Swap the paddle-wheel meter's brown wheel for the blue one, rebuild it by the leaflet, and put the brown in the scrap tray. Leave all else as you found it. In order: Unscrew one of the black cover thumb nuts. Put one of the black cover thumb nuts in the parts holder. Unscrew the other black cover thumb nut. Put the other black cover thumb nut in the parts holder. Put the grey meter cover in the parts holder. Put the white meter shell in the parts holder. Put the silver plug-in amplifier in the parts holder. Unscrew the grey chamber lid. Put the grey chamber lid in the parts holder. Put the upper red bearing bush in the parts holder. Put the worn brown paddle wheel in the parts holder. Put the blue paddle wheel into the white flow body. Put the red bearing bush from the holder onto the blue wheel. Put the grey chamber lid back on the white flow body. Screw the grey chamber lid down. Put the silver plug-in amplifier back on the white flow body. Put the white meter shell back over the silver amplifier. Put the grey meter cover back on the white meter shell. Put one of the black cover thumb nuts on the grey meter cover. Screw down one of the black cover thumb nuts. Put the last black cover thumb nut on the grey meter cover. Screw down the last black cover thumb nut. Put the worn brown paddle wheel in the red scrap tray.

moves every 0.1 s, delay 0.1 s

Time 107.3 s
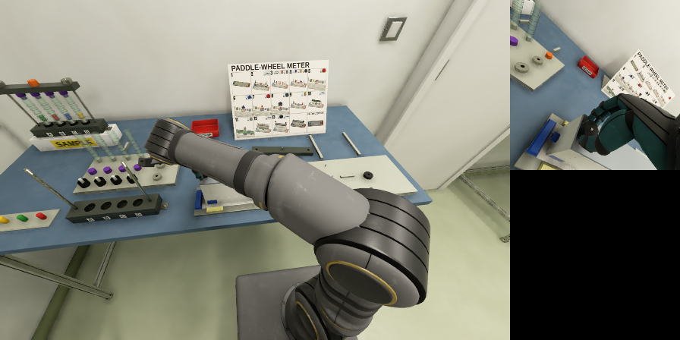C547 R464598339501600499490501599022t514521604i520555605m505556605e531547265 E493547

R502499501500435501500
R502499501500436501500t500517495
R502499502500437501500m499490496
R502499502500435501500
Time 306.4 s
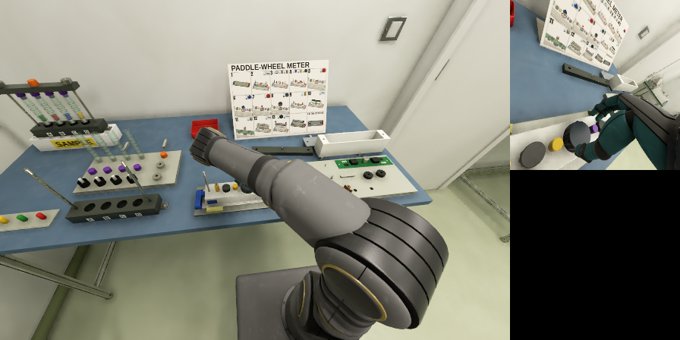C547 R494605343500600500574500567050t512508604i521570605m505570605e528547264 E493547

R526454506500493500500
R543468510500488500500t500501500i500499500m500500501
R555482513500484500500t500506500i500498500m500498500
R563493514500482500500t500502500
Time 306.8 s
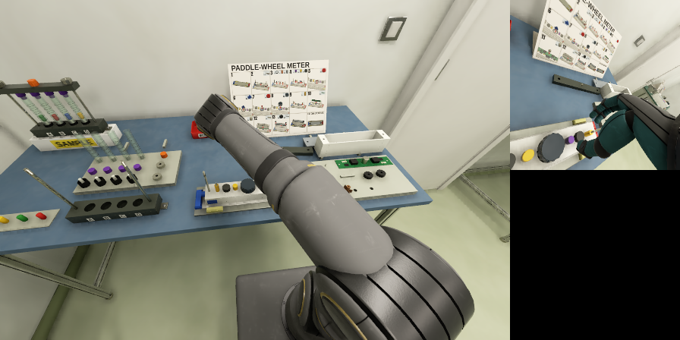C547 R504591345500600500567500574040t513513604i520565605m505566605e527548254 E493547

R565498514500481500500t500505500i500497500m500496499
R565501514500481499500t500499500i501500500m500499500
R565502515500481499500t500499500i501500500
R564504517500482499500
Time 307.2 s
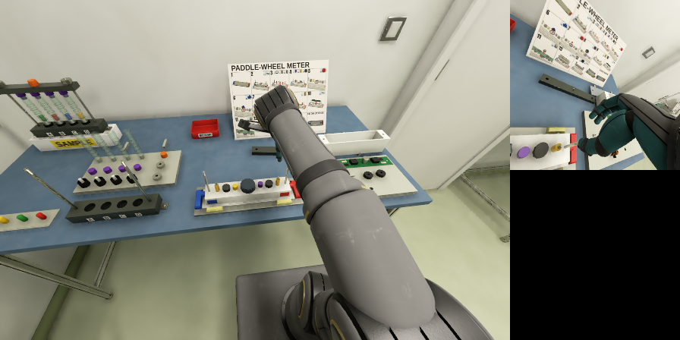C547 R526590350499600500549501587035t513516604i520564605m505563605e529549249 E493547

R564506518500483500500
R563509520501485500500i499500500
R562511521501486499500
R561513523500487499500
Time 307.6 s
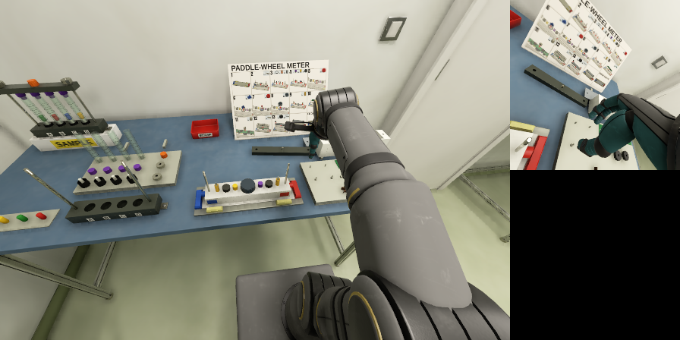C547 R547592356499600500531500595036t513515604i520564605m505564605e533548254 E493547

R560513524500487499500
R560514524500487499500
R561514524501487499500
R561515524501487499500
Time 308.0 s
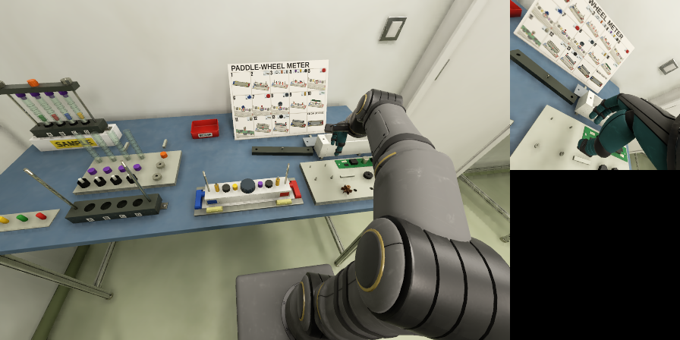C547 R570597364500600499514501599036t513515604i520564605m505564605e538547267 E493547

R560515524501487500500
R560515524500487500500
R558515523500488500500
R553519521501488499500
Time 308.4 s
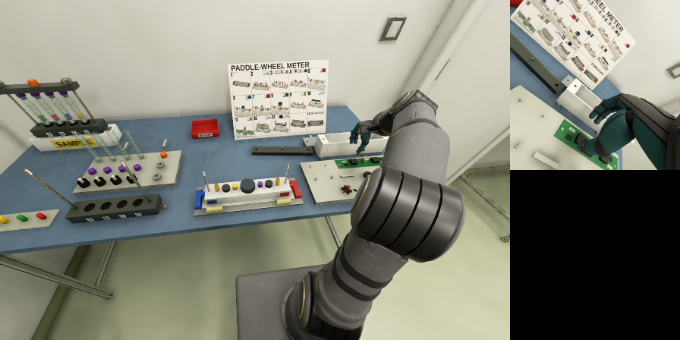C547 R591602372499600499499501600036t513515604i520564605m505564605e545552286 E493547

R544524517501490499500
R529529512
R516530507
R506525503
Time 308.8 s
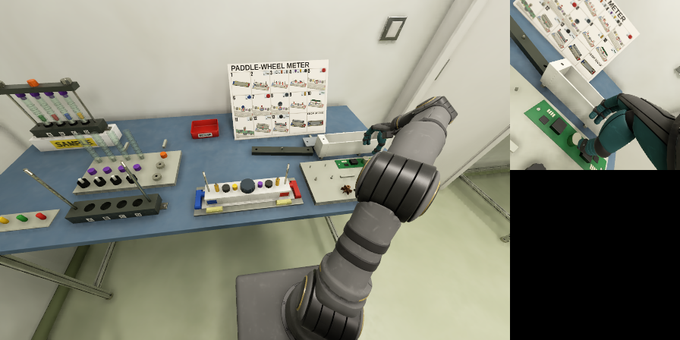C547 R603611377500600500490500600036t513515604i520564605m505564605e554558296 E493547

R502518501
R500511500
R499506500
hold
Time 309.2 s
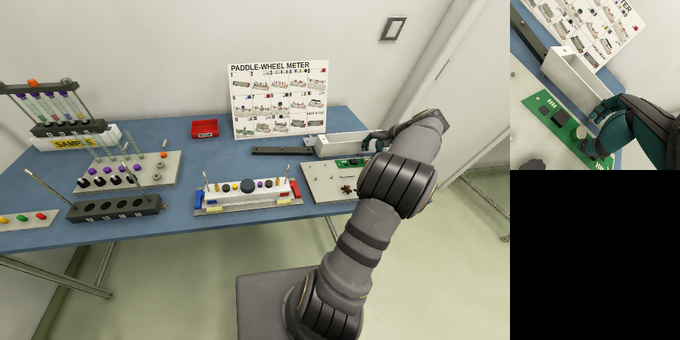C547 R603616377500600500490500600036t513515604i520564605m505564605e554559296 E493547

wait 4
R499500500
hold
hold
hold
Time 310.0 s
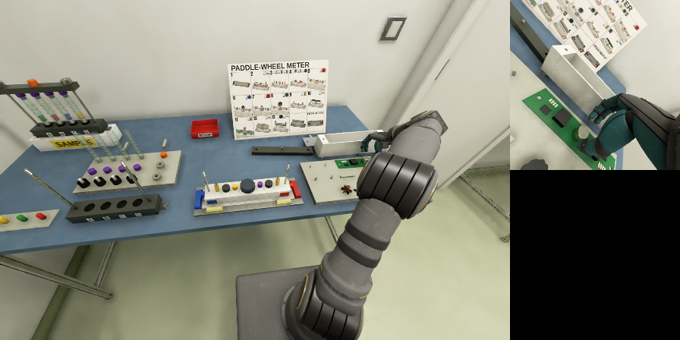C547 R603616377500600500491500600036t513515604i520564605m505564605e554559296 E493547

R500506500
R500513500
R500516500
R500514500
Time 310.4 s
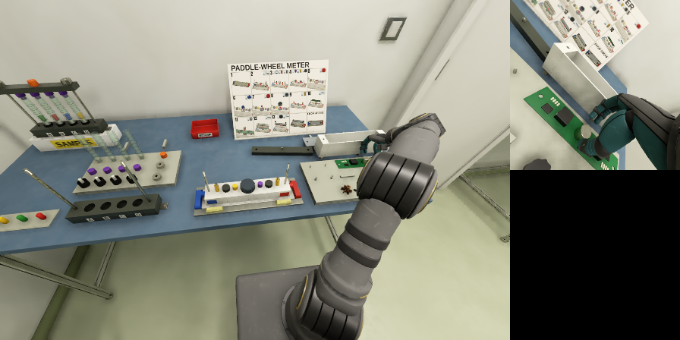C547 R603620377500600500490500600036t513515604i520564605m505564605e554559297 E493547

R500510500
R500506500
hold
hold
